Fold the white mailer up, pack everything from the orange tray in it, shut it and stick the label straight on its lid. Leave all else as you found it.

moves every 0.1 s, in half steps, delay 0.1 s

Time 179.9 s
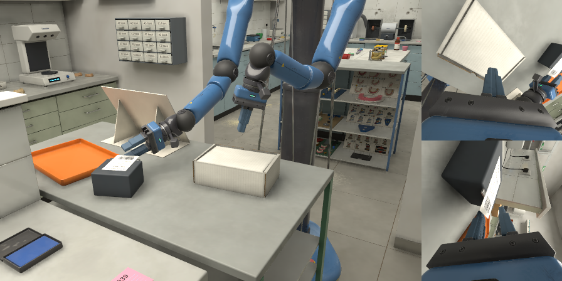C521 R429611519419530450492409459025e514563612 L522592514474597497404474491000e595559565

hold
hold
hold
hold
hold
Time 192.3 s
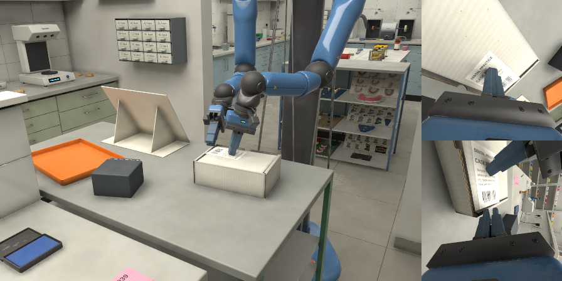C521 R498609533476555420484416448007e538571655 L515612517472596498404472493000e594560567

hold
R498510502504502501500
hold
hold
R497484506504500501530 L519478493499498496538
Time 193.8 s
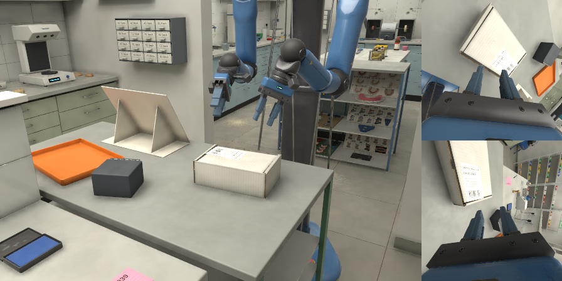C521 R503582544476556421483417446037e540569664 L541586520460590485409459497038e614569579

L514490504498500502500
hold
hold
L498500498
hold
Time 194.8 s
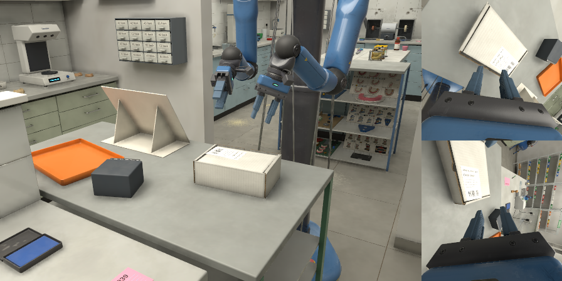C521 R505578546475556421484417446037e540569666 L535587520468594487405467501038e607566575

L418538495506514473500
L422538496506512475500
L430538497506510477500
L439542499505510479500
L456560499504508485500
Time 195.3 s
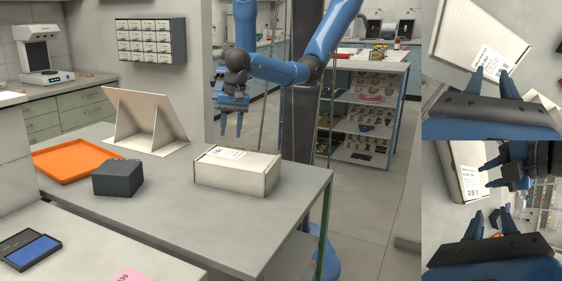C521 R505578546475556421483417446037e540569666 L512598519493600497401493512038e583552564

L474572498503504492500
L490556498500502498500
L500530500
L502516500
L502514500
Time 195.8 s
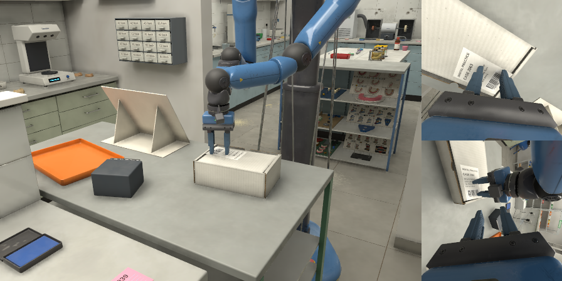C521 R504578546476556421483417446037e540569666 L506612519501600500401501516038e573543560

L504514501
L504516501
hold
hold
L514482500500500498500
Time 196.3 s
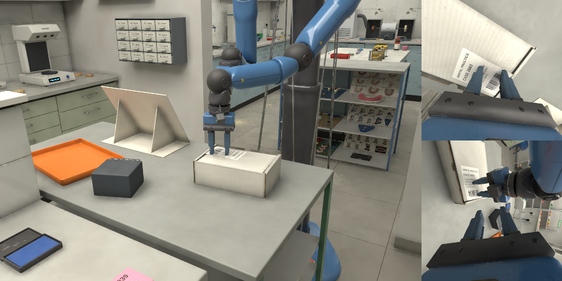C521 R505578546475556421484417446037e540569666 L506612519499600499401500516038e573543560

L526448500498500500500
L541432498495500505500
L561436499493500509500
L573442499490498511500
L575446500490498511500
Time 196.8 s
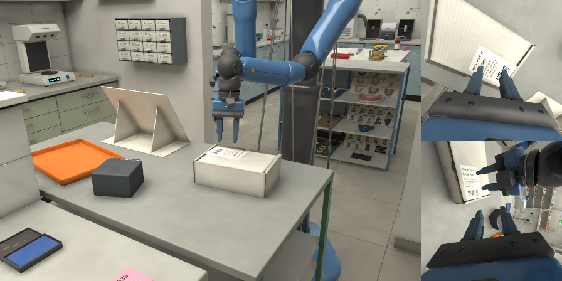C521 R504578546476556421483417446037e540569666 L514600519496600496401497516038e583553564

L575448500490500511500
L575450500491500509500
L573450497493500509500
L567454496492500511500
L545472499
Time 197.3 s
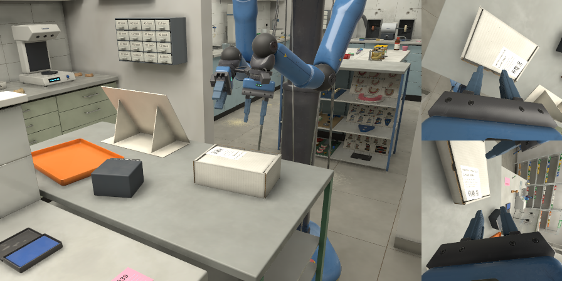C521 R505578546476556421483417446037e540569666 L534585518485598486402488517038e599563571

hold
R500500500 L502498500
hold
hold
hold
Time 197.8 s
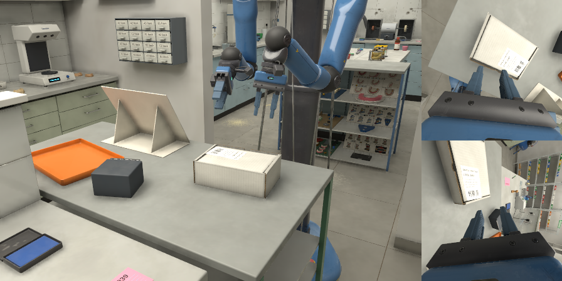C521 R505578546476556421483417446037e540569666 L540582518483597484403485517038e603565572

hold
hold
hold
hold
hold
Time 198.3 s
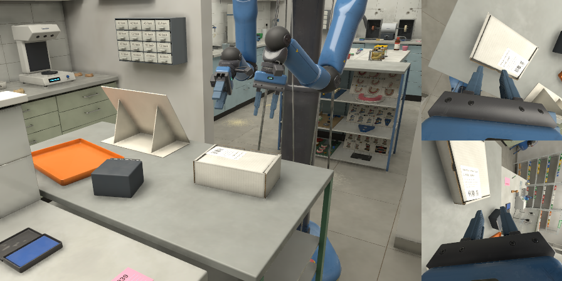C521 R505578546476556421484417446037e540569666 L540582518483597484403485517038e603565572

hold
hold
hold
hold
hold
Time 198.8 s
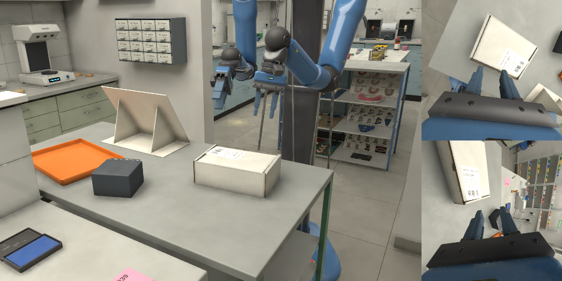C521 R505578546476556421483417446037e540569666 L540582518483597484403485517038e603565572

hold
hold
hold
hold
hold
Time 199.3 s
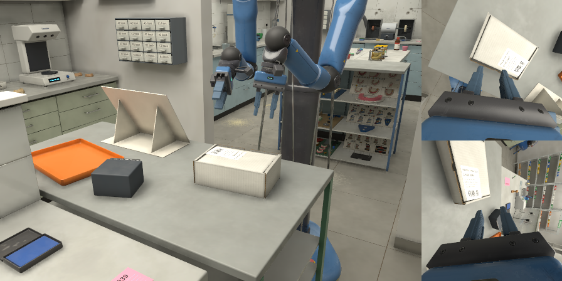C521 R505578546476556421483417446037e540569666 L540582518483597484403485517038e603565572

done
